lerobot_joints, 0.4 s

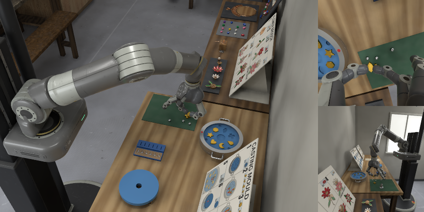R joints -2 59 50 92 147 -64 110, 533 356 61, -3 2 -100, -92 39 4, 9, tips 0 -19 158, 30 110 167, 0 14 160, -30 113 167. Torso joints 781. Camera 658 -706 1122, -17 70 -69, 97 23 -1
{"j1.pos": -2.4, "j2.pos": 58.6, "j3.pos": 49.7, "j4.pos": 92.4, "j5.pos": 147.5, "j6.pos": -64.1, "j7.pos": 109.9, "grip.pos": 6, "thumb_x.pos": 0.0, "thumb_y.pos": -18.7, "thumb_z.pos": 157.7, "index_x.pos": 30.3, "index_y.pos": 110.2, "index_z.pos": 167.4, "middle_x.pos": 0.0, "middle_y.pos": 14.0, "middle_z.pos": 160.1, "ring_x.pos": -30.3, "ring_y.pos": 113.0, "ring_z.pos": 166.7, "t1.pos": 780.6}

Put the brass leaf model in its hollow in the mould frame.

{"j1.pos": -0.2, "j2.pos": 67.2, "j3.pos": 52.0, "j4.pos": 73.9, "j5.pos": 149.5, "j6.pos": -75.6, "j7.pos": 105.3, "grip.pos": 0, "thumb_x.pos": 0.0, "thumb_y.pos": -16.8, "thumb_z.pos": 156.7, "index_x.pos": 30.3, "index_y.pos": 110.3, "index_z.pos": 167.3, "middle_x.pos": 0.0, "middle_y.pos": 11.2, "middle_z.pos": 158.9, "ring_x.pos": -30.3, "ring_y.pos": 116.7, "ring_z.pos": 163.8, "t1.pos": 779.6}
